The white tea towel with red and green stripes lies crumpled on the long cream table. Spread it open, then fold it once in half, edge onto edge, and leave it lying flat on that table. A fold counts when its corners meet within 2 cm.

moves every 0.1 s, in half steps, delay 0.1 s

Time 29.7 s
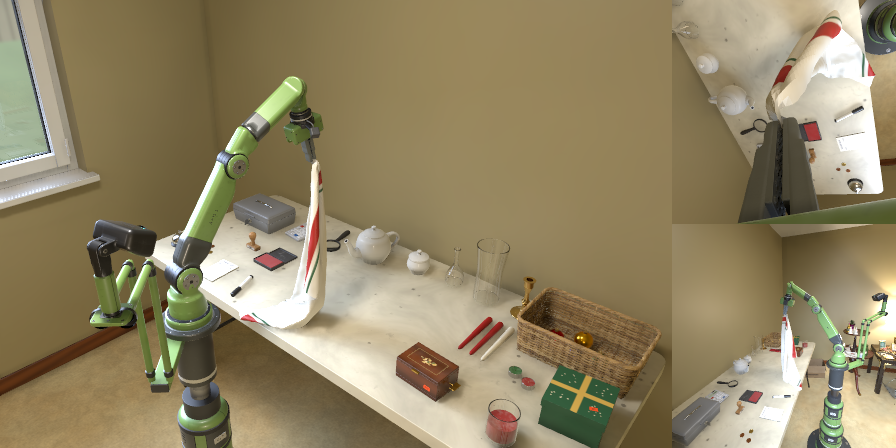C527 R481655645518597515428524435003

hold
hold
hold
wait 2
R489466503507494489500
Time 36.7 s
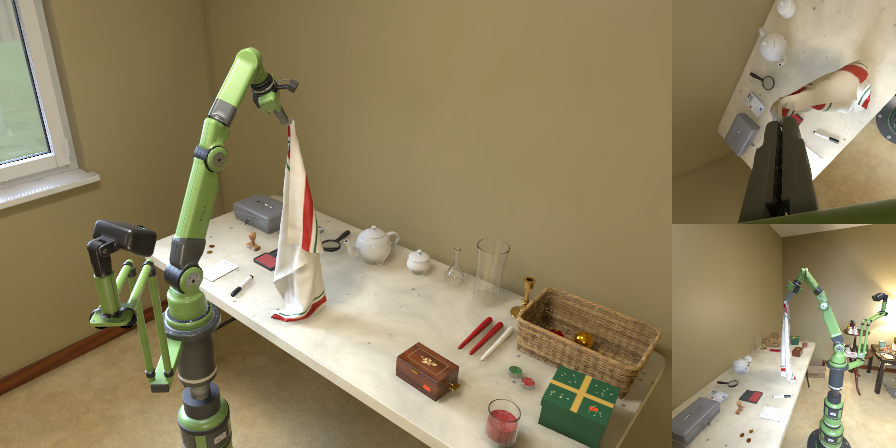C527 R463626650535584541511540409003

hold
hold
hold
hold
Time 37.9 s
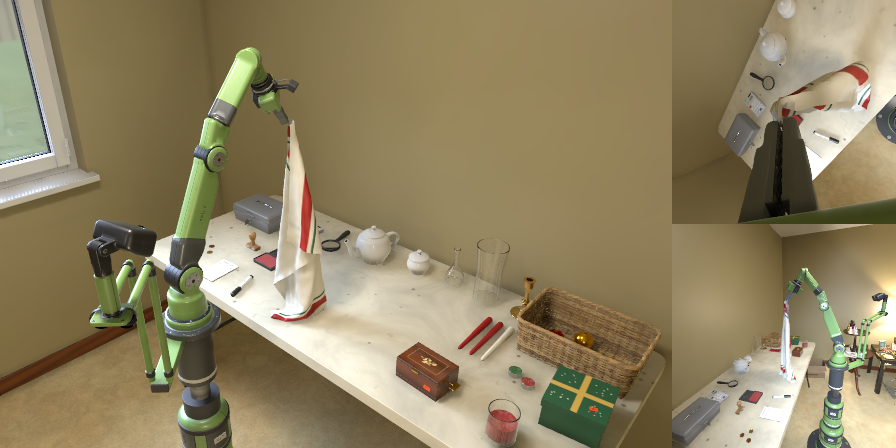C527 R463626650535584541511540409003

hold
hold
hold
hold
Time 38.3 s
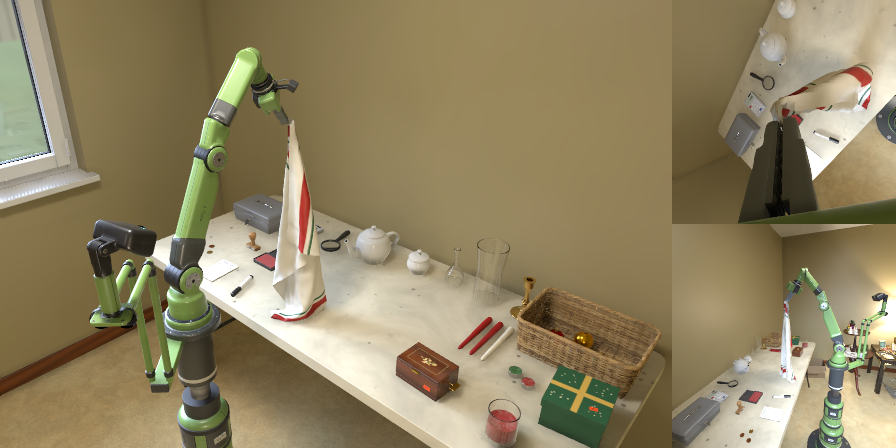C527 R463626650535584541511540409003

hold
hold
hold
hold
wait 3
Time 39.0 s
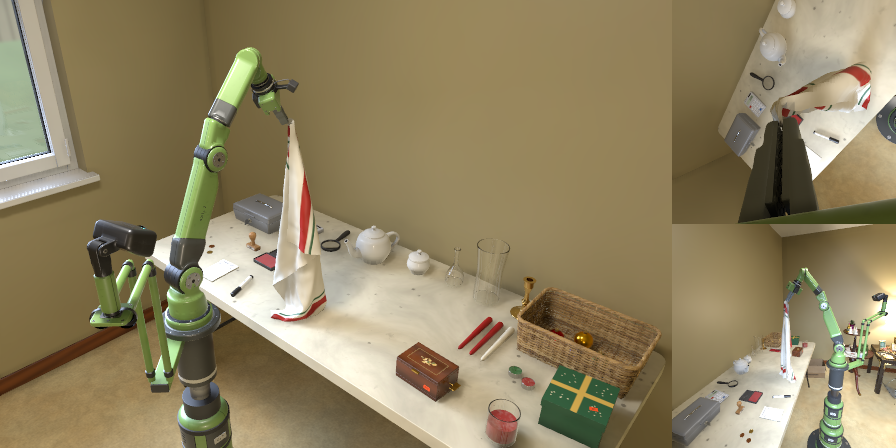C527 R463626650535584541511540409003

hold
hold
hold
hold
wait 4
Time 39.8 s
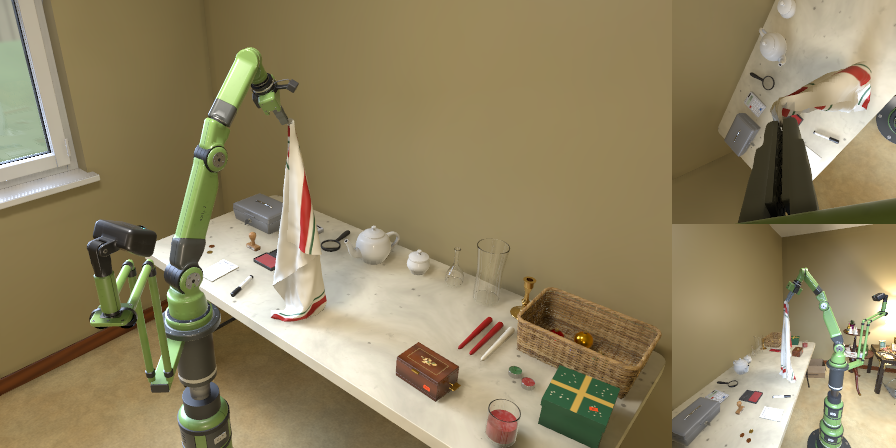C527 R463626650535584541511540409003

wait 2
R457494491504492509500
R414486480510484517500
R389480473513480522500
R389482473512480524500
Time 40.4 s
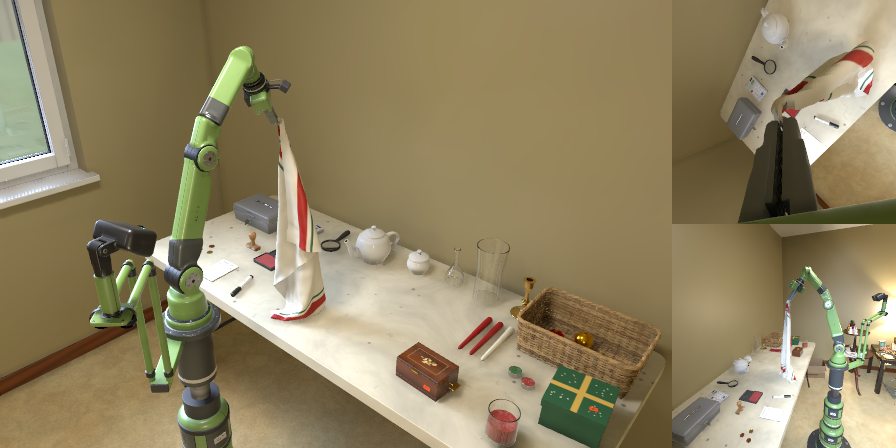C527 R449624646523585548515546412003

R387482473512480524500
R388484471512480524500
R394488472511482521500
R402494472509484521500
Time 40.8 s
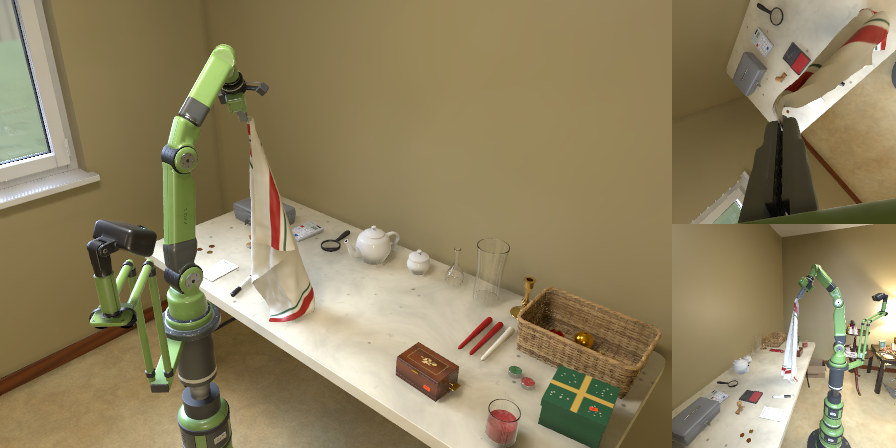C527 R428620641503582557518555419003

R408498474508486519500
R410498472508486519500
R408498472510486519500
R408498472510486519500
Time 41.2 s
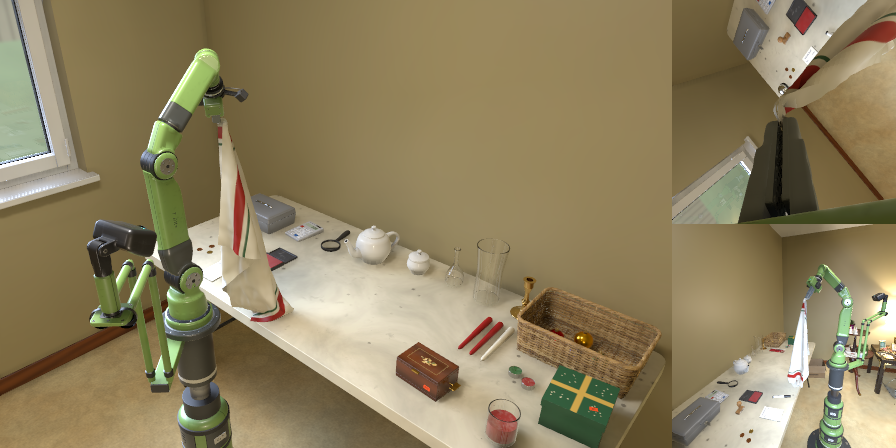C527 R409620635487578561518562424003

R411498470508488519500
R411498470508488519500
R411498470508486519500
R414496471508486519500
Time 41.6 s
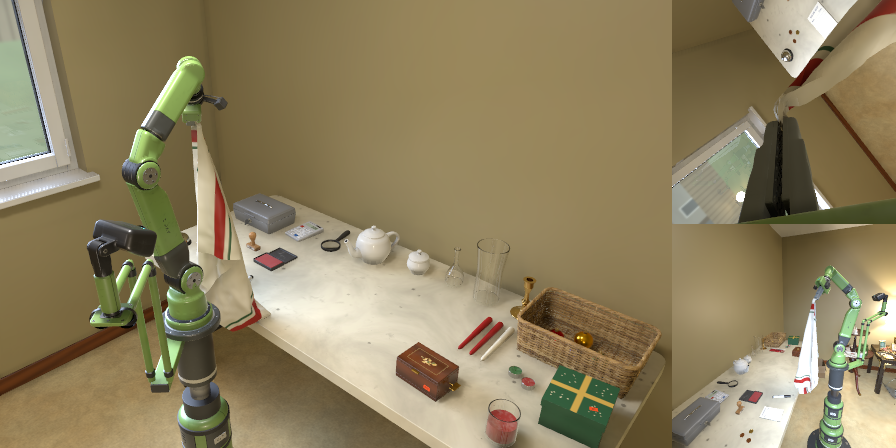C527 R391620629472572564516569429003

R445496480505490514500
hold
hold
R500500500
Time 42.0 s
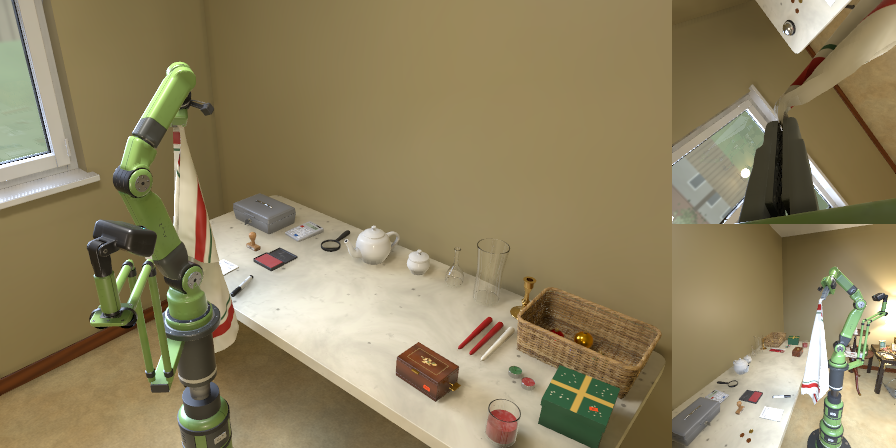C527 R384619627465569564515571431003

hold
hold
hold
hold
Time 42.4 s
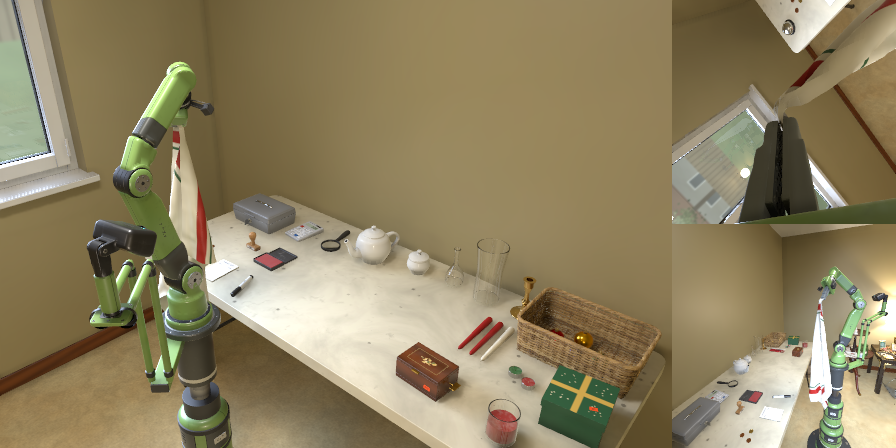C527 R384619627465569564515571431003

hold
R527510522493502494500
R555518543488502489500
R570524556485502486500
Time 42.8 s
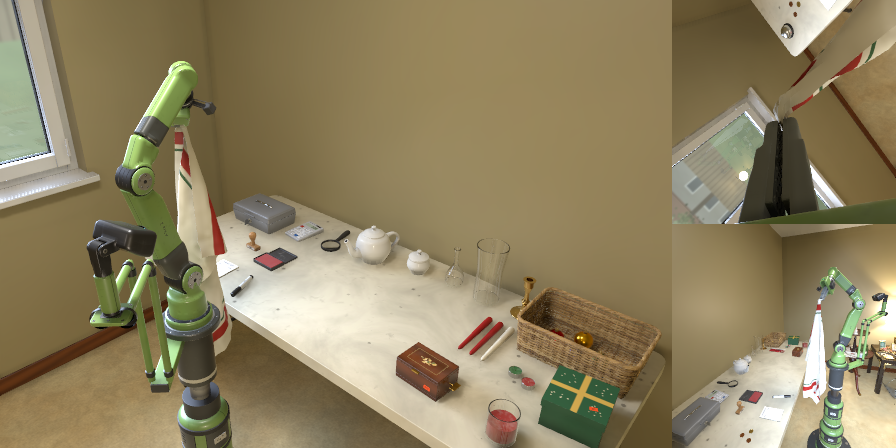C527 R389621631468572561517568428003

R573522552485502486500
R573522552485504486500
R574520550488506484500
R574516550489508485500
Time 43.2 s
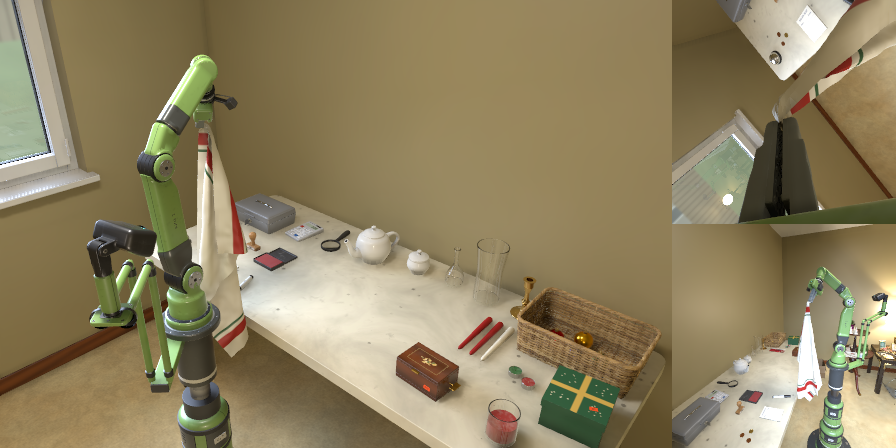C527 R404626641477581554521558422003

R573512546491510485500
R573510544495510486500
R571510543498512485500
R574508542498514485500
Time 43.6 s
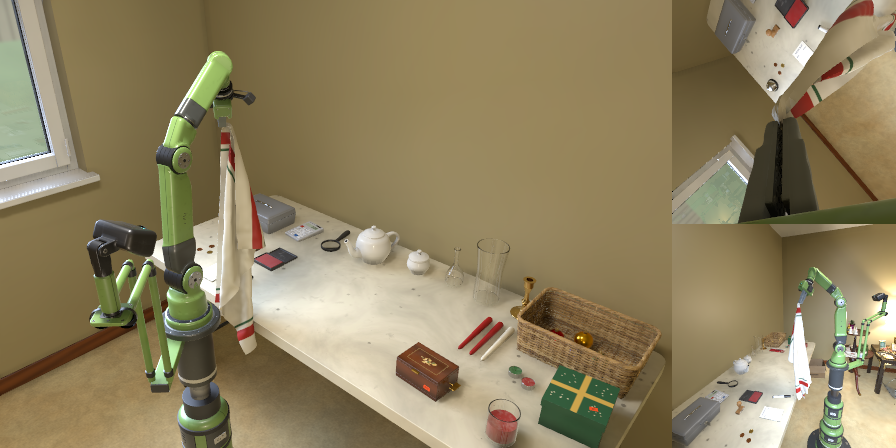C527 R418628650489585551521553418003

R574506542498514485500
R576506542498514485500
R576506542498516485500
R576506542498516483500
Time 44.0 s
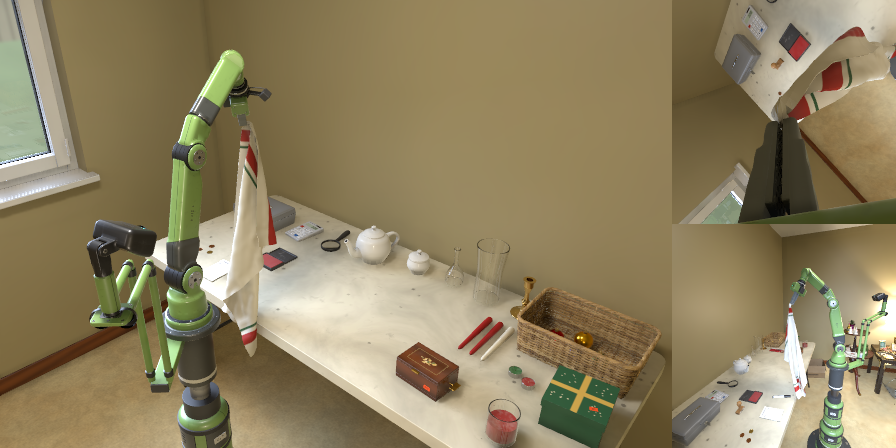C527 R431629658501586550519549415003

R568506540498514483500
R544504528499510489500
hold
hold
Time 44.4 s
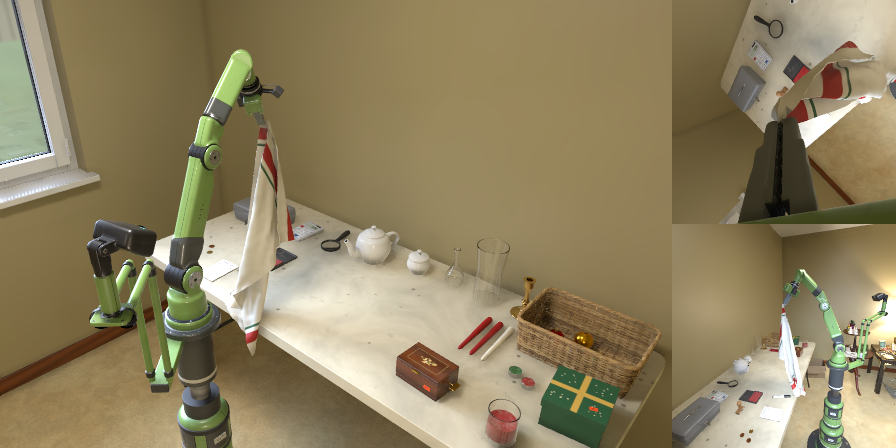C527 R442630665512587548515547413003

hold
hold
hold
hold
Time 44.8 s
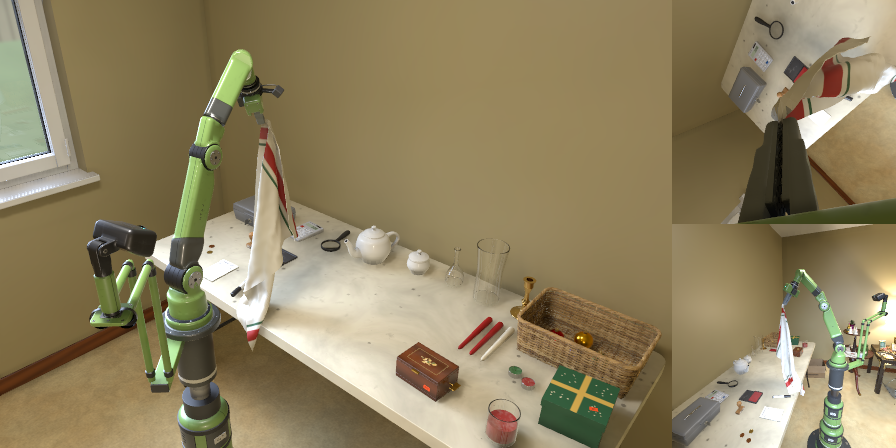C527 R442630664512587549515547413003

hold
hold
R502500501500502500500
R512500503503514503500
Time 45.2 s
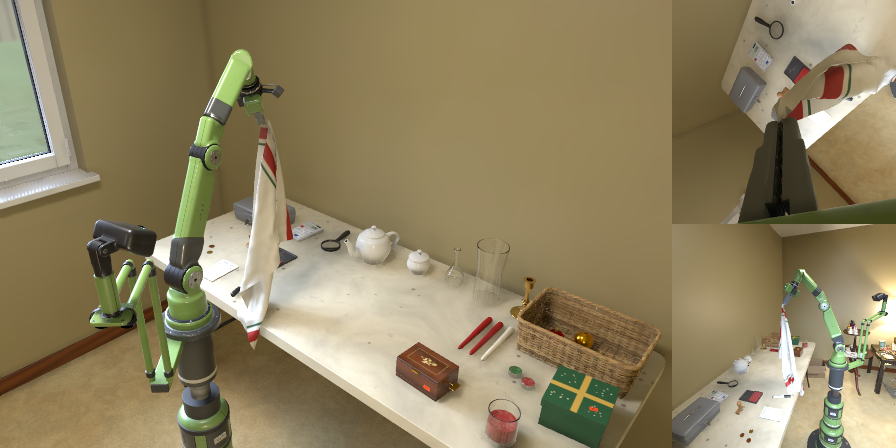C527 R442630664512586549515547413003

R522500504507528506500
R528500503508536508500
R526500503508538508500
R524500504510538509500
